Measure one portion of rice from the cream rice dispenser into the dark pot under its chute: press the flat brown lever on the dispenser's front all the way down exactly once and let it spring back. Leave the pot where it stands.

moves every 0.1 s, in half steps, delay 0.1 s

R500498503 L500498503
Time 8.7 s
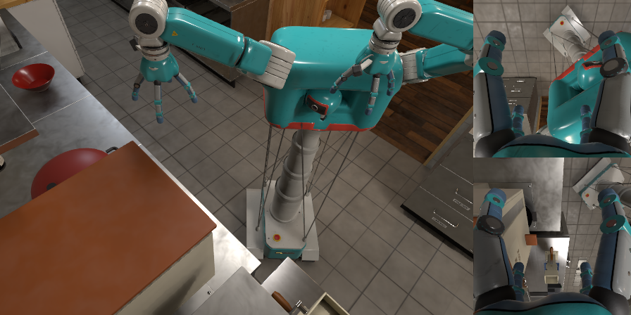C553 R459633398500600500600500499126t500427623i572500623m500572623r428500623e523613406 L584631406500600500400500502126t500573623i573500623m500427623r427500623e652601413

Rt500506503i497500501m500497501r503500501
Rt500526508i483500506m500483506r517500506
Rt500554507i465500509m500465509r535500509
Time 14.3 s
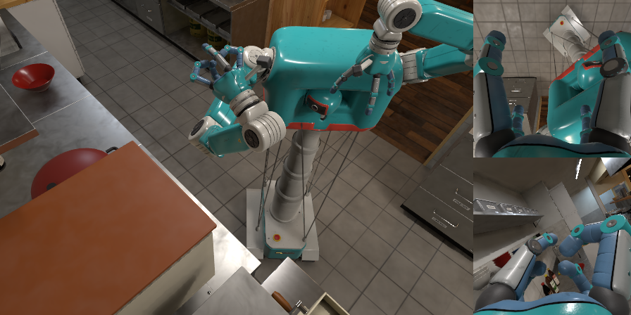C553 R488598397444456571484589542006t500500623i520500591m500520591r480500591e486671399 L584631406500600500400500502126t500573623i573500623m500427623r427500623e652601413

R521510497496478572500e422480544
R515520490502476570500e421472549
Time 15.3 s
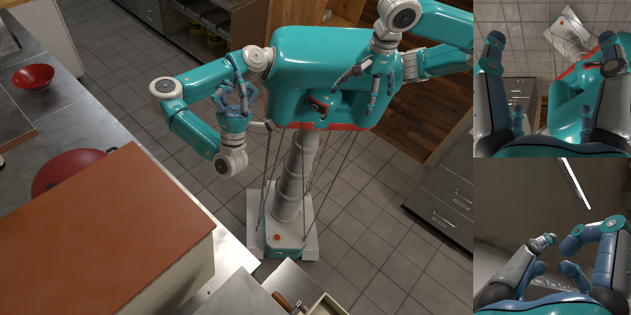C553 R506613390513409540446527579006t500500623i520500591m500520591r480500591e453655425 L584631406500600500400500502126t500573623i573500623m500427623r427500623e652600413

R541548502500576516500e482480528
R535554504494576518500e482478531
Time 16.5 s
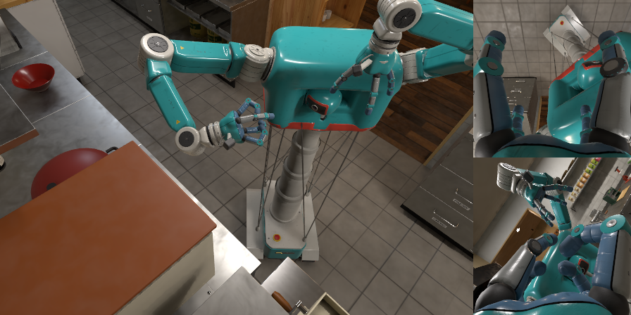C553 R525641389596474511521593529006t500500623i520500591m500520591r480500591e445637447 L584631406500600500400500502126t500573623i573500623m500427623r427500623e652601413

R546552416537536540500e510492478
R546562416553538531500e512498468
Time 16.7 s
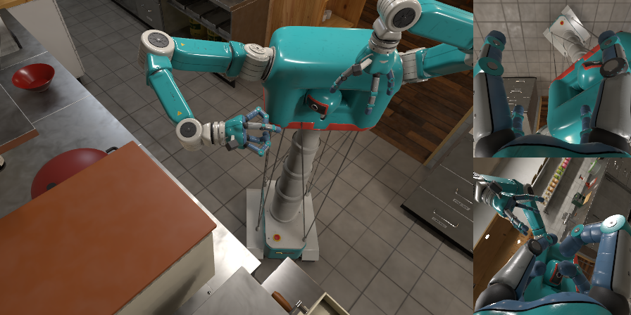C553 R531648378600495493507593535006t500500623i520500591m500520591r480500591e447634445 L584631407500600500400500502126t500573623i573500623m500427623r427500623e652601413

R540562421555542524500e514498470
R531558426551546519500e514500470
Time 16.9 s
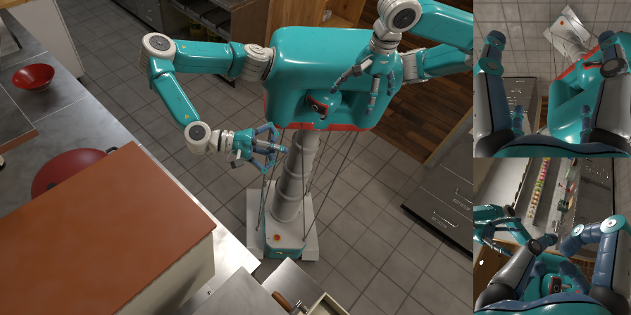C553 R535655368597507478505585552006t500500623i520500591m500520591r480500591e448634441 L584631406500600500400500502126t500573623i573500623m500427623r427500623e652601413

R522552431547548515500e515502469
R515546432542550509500e515498471
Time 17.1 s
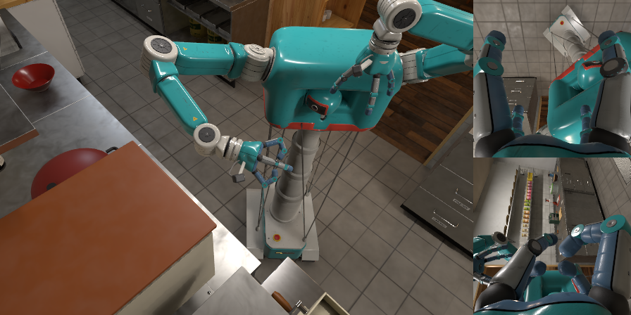C553 R537661360592517464511576565006t500500623i520500591m500520591r480500591e450634438 L584631407500600500400500502126t500573623i573500623m500427623r427500623e652601413

R509542434537550503500e516498470
R503534439531552499500e518498472
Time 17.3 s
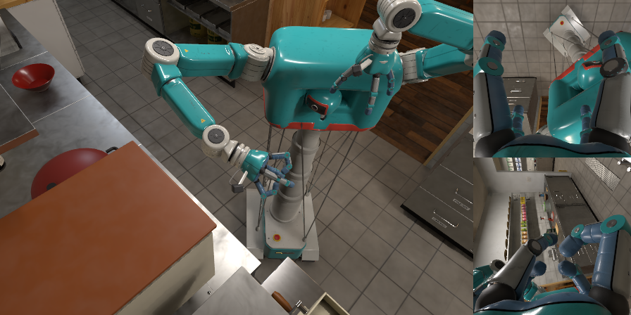C553 R538666352584524451523566571006t500500623i520500591m500520591r480500591e451634435 L584631406500600500400500502126t500573623i573500623m500427623r427500623e652601413

R497526444529552496500
R493518448522552492500
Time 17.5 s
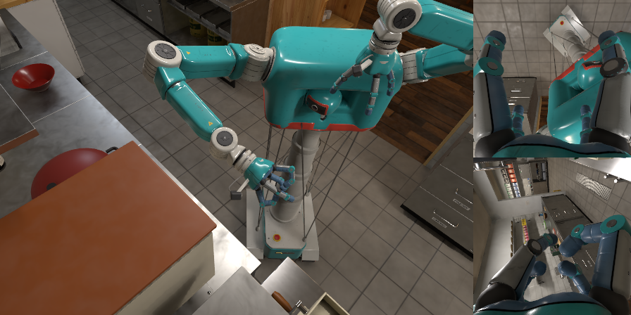C553 R537669347576528441534560572006t500500623i520500591m500520591r480500591e452634433 L584631406500600500400500502126t500573623i573500623m500427623r427500623e652601413

R489512451516552488500e516502473
R486508456512550487500e519496473
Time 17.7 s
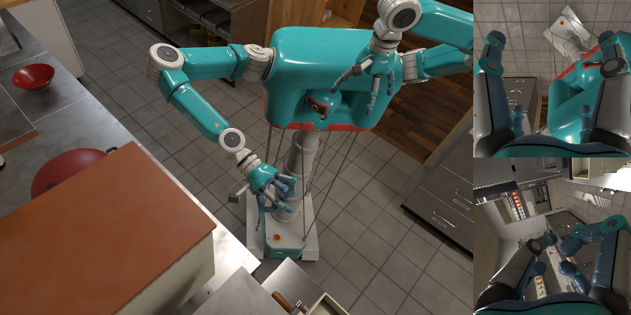C553 R536671340562531428553552567006t500500623i520500591m500520591r480500591e455634429 L584631407500600500400500502126t500573623i573500623m500427623r427500623e652601413

R486494459506548482500e520496475
R484492466503548479500e519502476
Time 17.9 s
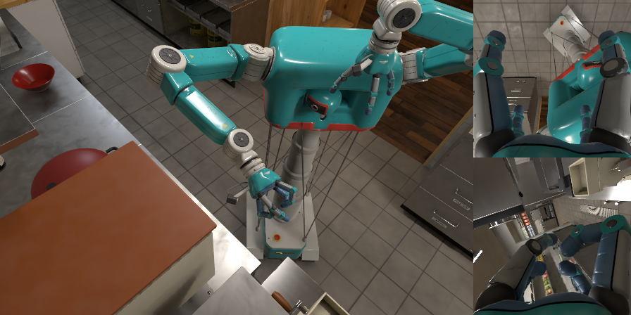C553 R534671335550529418567546558006t500500623i520500591m500520591r480500591e457634426 L584631406500600500400500502126t500573623i573500623m500427623r427500623e652601413

R482486473500546476500e519502476
R482480479496542474500e519498479
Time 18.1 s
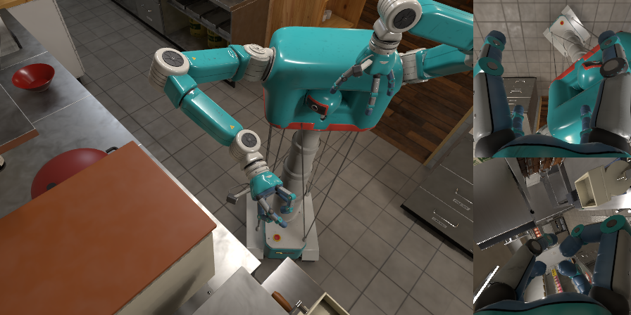C553 R531670331538525411580540545006t500500623i520500591m500520591r480500591e459634424 L584631406500600500400500502126t500573623i573500623m500427623r427500623e652601413

R483478483492540472500e519500479
R484474487491538471500e519502479
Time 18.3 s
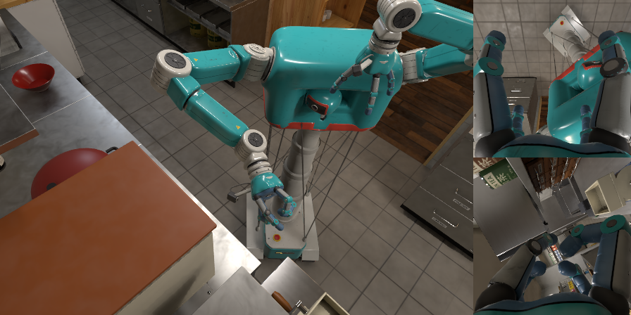C553 R529668329526519406589532531006t500500623i520500591m500520591r480500591e461634421 L584631406500600500400500502126t500573623i573500623m500427623r427500623e652601413

R482470492487536469500e519502479
R483470496484532469500e517504480
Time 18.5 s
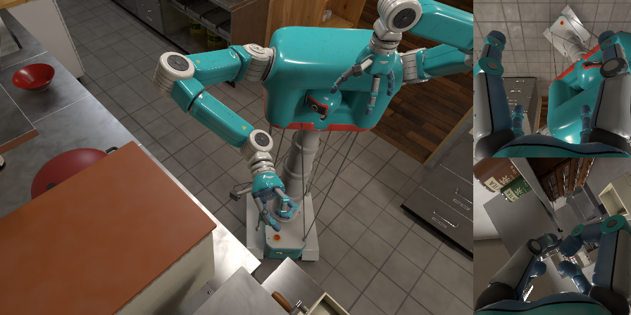C553 R528665328518515403594525521006t500500623i520500591m500520591r480500591e462634420 L584631406500600500400500502126t500573623i573500623m500427623r427500623e652601413

R483470502482530470500e518502482
R485472507483528475500e521498482
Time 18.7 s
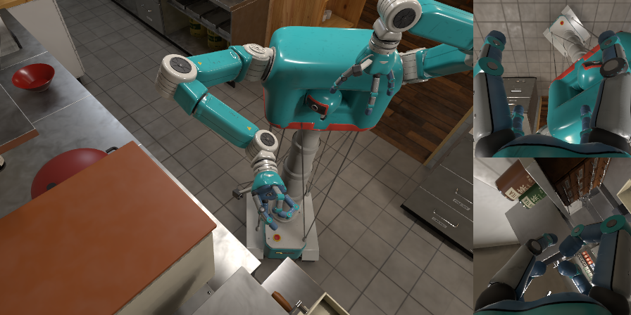C553 R525662328505505400599513506006t500500623i520500591m500520591r480500591e465634417 L584631406500600500400500502126t500573623i573500623m500427623r427500623e652601413

R489486515490526488500e524490482
R491512526505524515500e531476484
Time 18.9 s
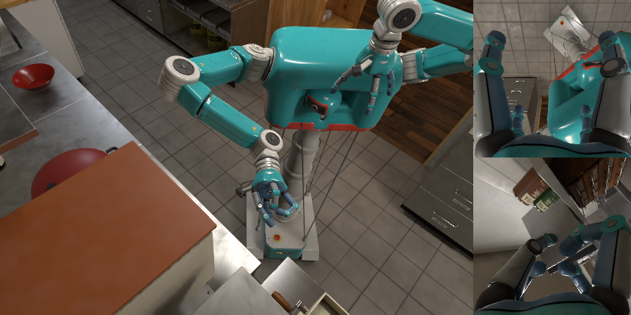C553 R523660329496501400600507496006t500500623i520500591m500520591r480500591e467633415 L584631406500600500400500502126t500573623i573500623m500427623r427500623e652601413

R488536532520522541500e535466488
R482542534527520553500e533462493
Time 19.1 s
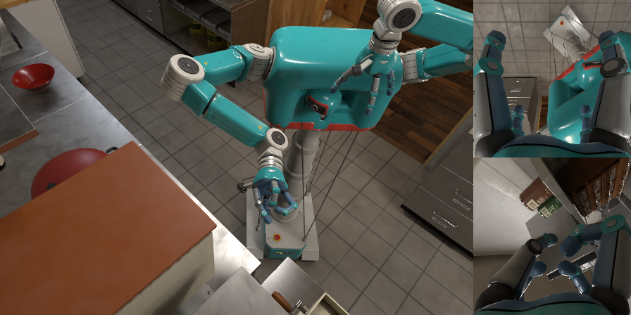C553 R522664332487506401597521489006t500500623i520500591m500520591r480500591e470629414 L584631406500600500400500502126t500573623i573500623m500427623r427500623e652601413

R476540534529516555500e531462497
R472534535530516553500e528462499
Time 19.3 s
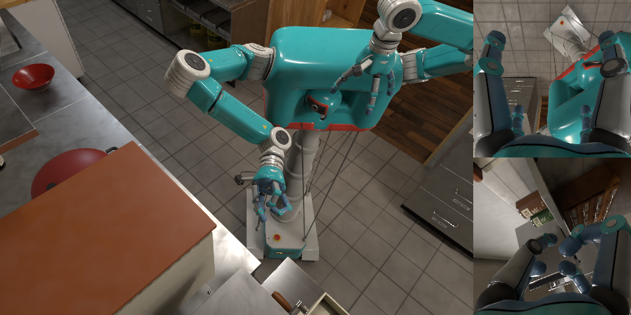C553 R520669336479514403590542486006t500500623i520500591m500520591r480500591e474625414 L584631406500600500400500502126t500573623i573500623m500427623r427500623e652601413

R466526537529516552500e527466501
R463520537526516549500e525468502
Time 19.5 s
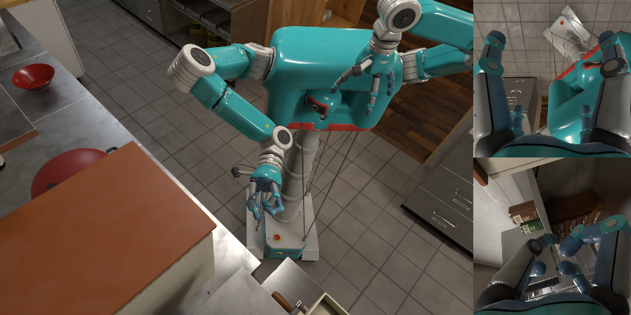C553 R517672339472518406582555487006t500500623i520500591m500520591r480500591e475623414 L584631406500600500400500502126t500573623i573500623m500427623r427500623e652601413

R462514535526514546500e525468505
R460510537525514544500e524470506
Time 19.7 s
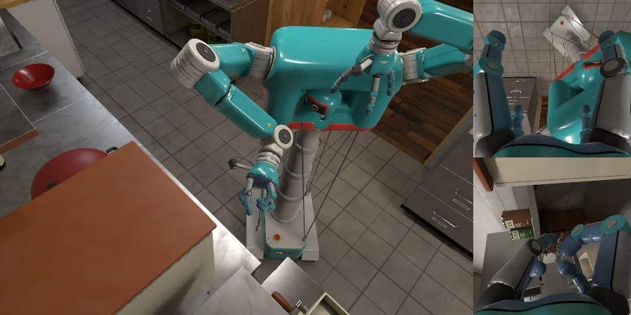C553 R513674343464522409570570489006t500500623i520500591m500520591r480500591e478620414 L584631406500600500400500502126t500573623i573500623m500427623r427500623e652600413

R460504537524514540500e524472506
R462500535523514539500e521474506
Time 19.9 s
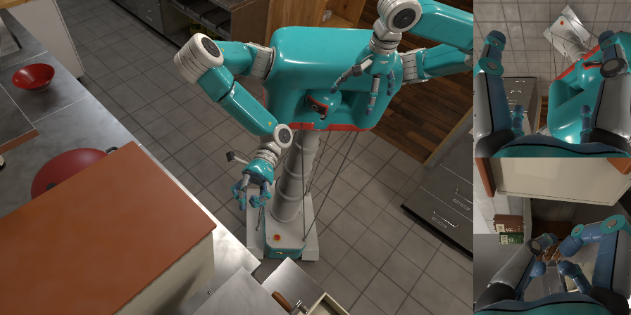C553 R508675347456524413558581493006t500500623i520500591m500520591r480500591e480617415 L584631406500600500400500502126t500573623i573500623m500427623r427500623e652601413

R465498533520514536500e518476506
R466496532519512531500e518480506
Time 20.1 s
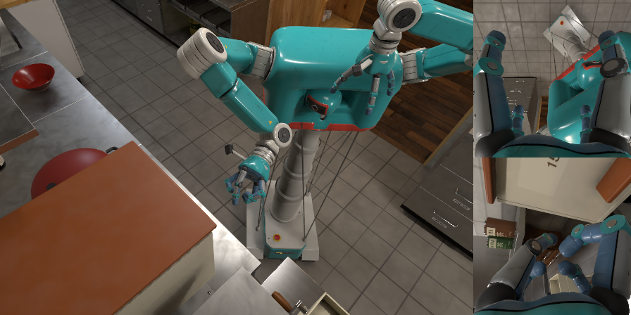C553 R503675351447524419543590499006t500500623i520500591m500520591r480500591e483613416 L584631406500600500400500502126t500573623i573500623m500427623r427500623e652601413

R468492530518512527500e515480508
R471492528517512525500e514482507
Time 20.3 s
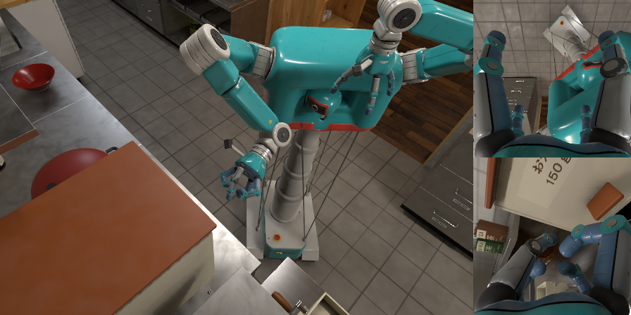C553 R499675354441524423533594503006t500500623i520500591m500520591r480500591e485610417 L584631406500600500400500502126t500573623i573500623m500427623r427500623e652601413

R474492525514510522500e512486505
R477490522511508519500e510488505
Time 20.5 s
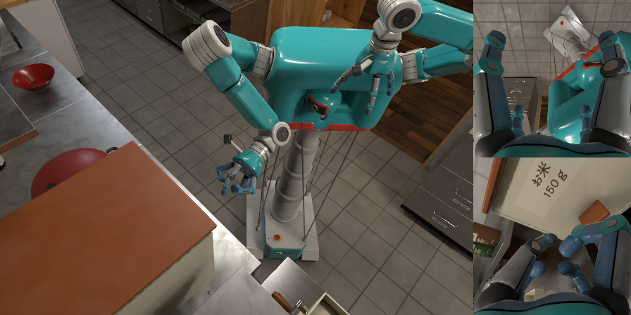C553 R497674357436523427525596508006t500500623i520500591m500520591r480500591e486609417 L584631406500600500400500502126t500573623i573500623m500427623r427500623e652601413

R480492520512508516500e508490503
R485494516509506513500e508492503
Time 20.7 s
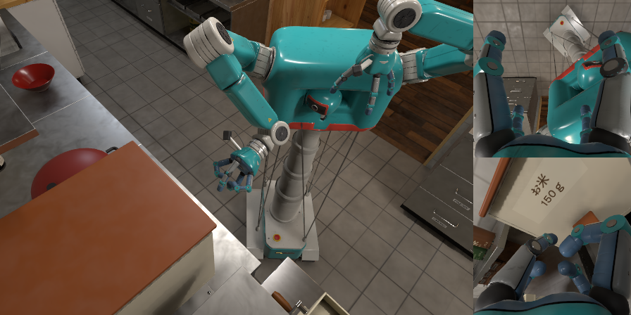C553 R494674359433522429520597512006t500500623i520500591m500520591r480500591e487607418 L584631406500600500400500502126t500573623i573500623m500427623r427500623e652601413

R489492512506504510500e507494502
R492494509505504506500
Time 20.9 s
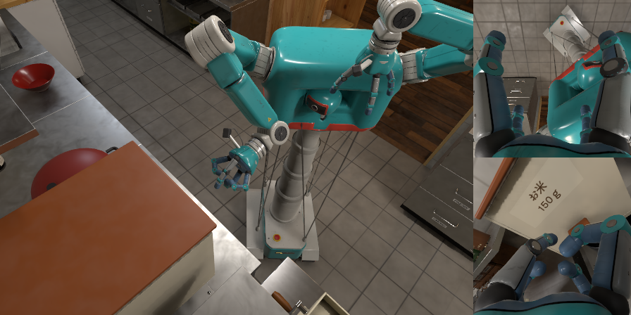C553 R493673361431521431516598514006t500500623i520500591m500520591r480500591e487607418 L584631406500600500400500502126t500573623i573500623m500427623r427500623e652601413

hold
hold
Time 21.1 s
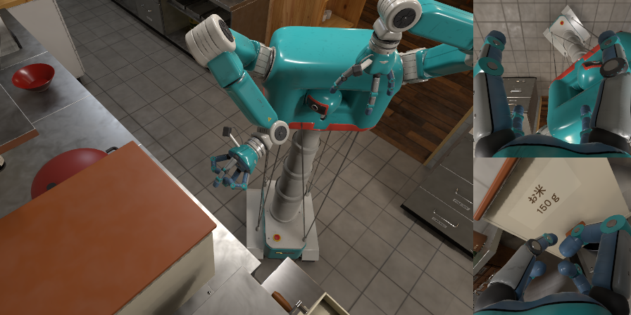C553 R492673361430521432515598515006t500500623i520500591m500520591r480500591e488606418 L584631406500600500400500502126t500573623i573500623m500427623r427500623e652601413

R500496503
hold
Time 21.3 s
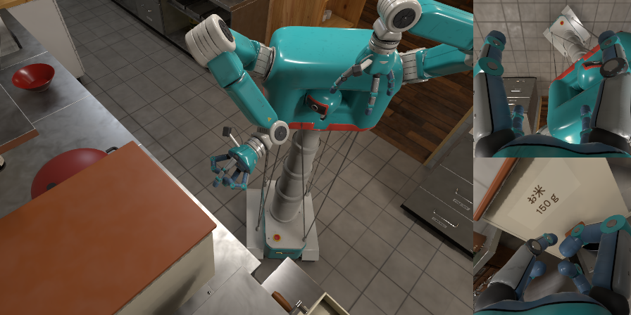C553 R492673361430521432515598515006t500500623i520500591m500520591r480500591e487606419 L584631406500600500400500502126t500573623i573500623m500427623r427500623e652601413

R498498501
R495502497505500496500
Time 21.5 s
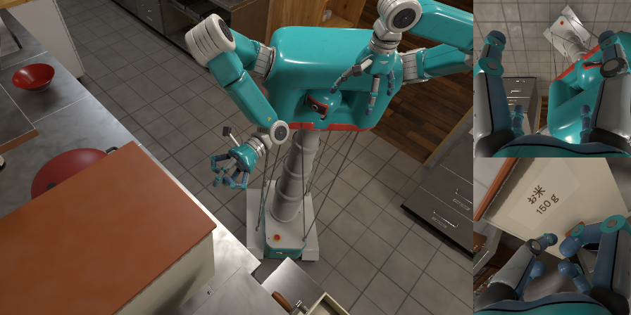C553 R492673361430521432515598515006t500500623i520500591m500520591r480500591e487606419 L584631406500600500400500502126t500573623i573500623m500427623r427500623e652601413

R489504491509500492500e471510509
R484506485509500489500e459516511
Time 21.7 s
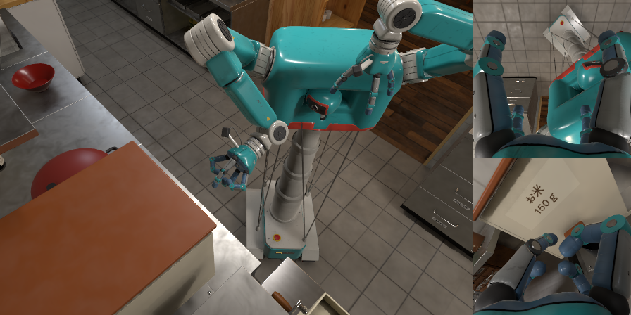C553 R491674360430525433518597518006t500500623i520500591m500520591r480500591e485607420 L584631406500600500400500502126t500573623i573500623m500427623r427500623e652601413

R480508483511500488500e456518514
R480510483514500485500e454520514
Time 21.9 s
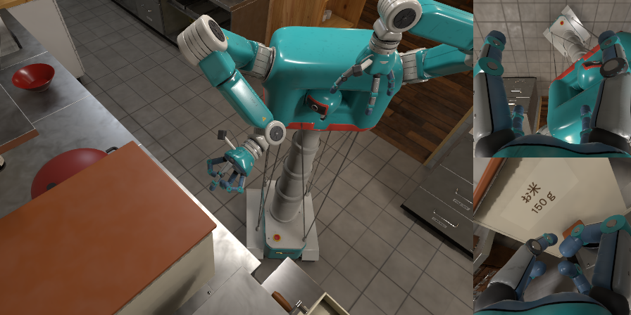C553 R489675358432531434522595522006t500500623i520500591m500520591r480500591e480609421 L584631406500600500400500502126t500573623i573500623m500427623r427500623e652601413

R480512483514500485500e451526513
R479516481514498485500e452530512
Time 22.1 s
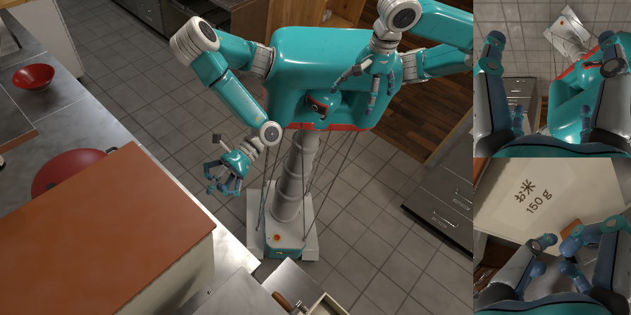C553 R487677356434538436528592527006t500500623i520500591m500520591r480500591e475612423 L584631406500600500400500502126t500573623i573500623m500427623r427500623e652600413

R479518481515498484500e458532512
R480518483515500484500e462532509
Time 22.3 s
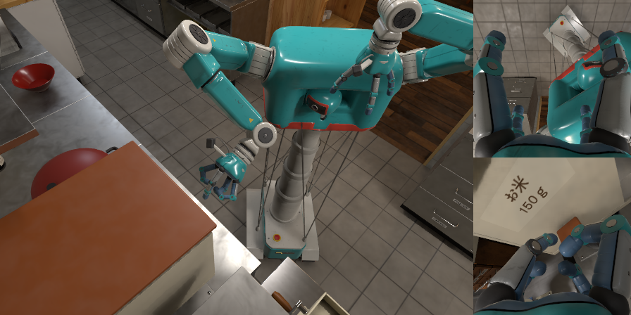C553 R485679354436546438533589532006t500500623i520500591m500520591r480500591e470615424 L584631406500600500400500502126t500573623i573500623m500427623r427500623e652601413

R483520483515500487500e470532505
R484520485514500485500
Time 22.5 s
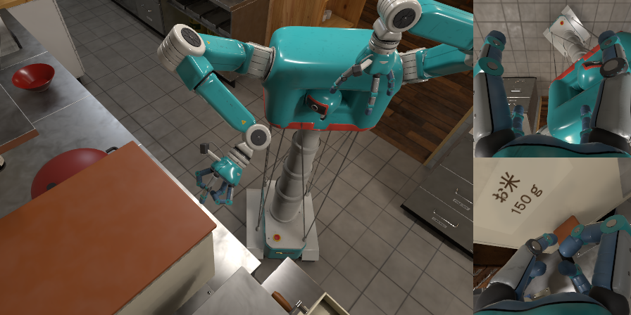C553 R483682352439553441537585537006t500500623i520500591m500520591r480500591e467618425 L584631406500600500400500502126t500573623i573500623m500427623r427500623e652601413

R485522486514500485500
R485522489512500487500
